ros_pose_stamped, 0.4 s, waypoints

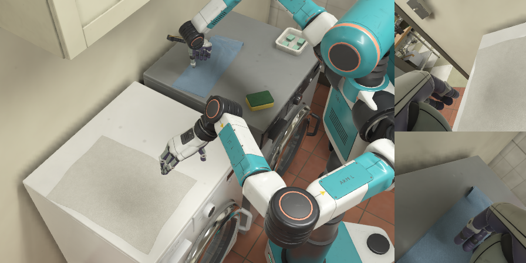R 366 -610 71, 4 6 -100, -51 -86 -7, 42, tips 15 19 122, 21 76 123, 4 76 123, -13 76 119, -27 78 107. L 520 -1 239, 0 0 -100, -100 0 0, 93, tips 15 10 122, 21 -103 119, 4 -105 123, -13 -106 119, -28 -102 98. Camera 613 713 1207, -12 -64 -76, -98 19 0
right_pose: {position: {x: 0.3659, y: -0.6105, z: 0.0707}, orientation: {x: -0.963, y: 0.265, z: -0.012, w: 0.036}}
right_gripper: {position: 0.0425}
right_thumb: {thumb_x: 0.0149, thumb_y: 0.0185, thumb_z: 0.1222}
right_index: {index_x: 0.0212, index_y: 0.0759, index_z: 0.1232}
right_middle: {middle_x: 0.0040, middle_y: 0.0761, middle_z: 0.1230}
right_ring: {ring_x: -0.0126, ring_y: 0.0763, ring_z: 0.1193}
right_little: {little_x: -0.0273, little_y: 0.0785, little_z: 0.1070}
left_pose: {position: {x: 0.5204, y: -0.0011, z: 0.2391}, orientation: {x: 0.708, y: -0.707, z: -0.001, w: 0.001}}
left_gripper: {position: 0.0931}
left_thumb: {thumb_x: 0.0150, thumb_y: 0.0097, thumb_z: 0.1220}
left_index: {index_x: 0.0212, index_y: -0.1034, index_z: 0.1190}
left_middle: {middle_x: 0.0040, middle_y: -0.1050, middle_z: 0.1229}
left_ring: {ring_x: -0.0125, ring_y: -0.1056, ring_z: 0.1194}
left_little: {little_x: -0.0284, little_y: -0.1015, little_z: 0.0984}

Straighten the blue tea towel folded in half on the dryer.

right_pose: {position: {x: 0.2896, y: -0.7530, z: 0.0817}, orientation: {x: -0.935, y: 0.331, z: -0.040, w: 0.123}}
right_gripper: {position: 0.0421}
right_thumb: {thumb_x: 0.0148, thumb_y: 0.0193, thumb_z: 0.1222}
right_index: {index_x: 0.0212, index_y: 0.0766, index_z: 0.1233}
right_middle: {middle_x: 0.0041, middle_y: 0.0761, middle_z: 0.1231}
right_ring: {ring_x: -0.0120, ring_y: 0.0766, ring_z: 0.1189}
right_little: {little_x: -0.0271, little_y: 0.0782, little_z: 0.1067}
left_pose: {position: {x: 0.5208, y: -0.0012, z: 0.2389}, orientation: {x: 0.708, y: -0.707, z: 0.000, w: 0.000}}
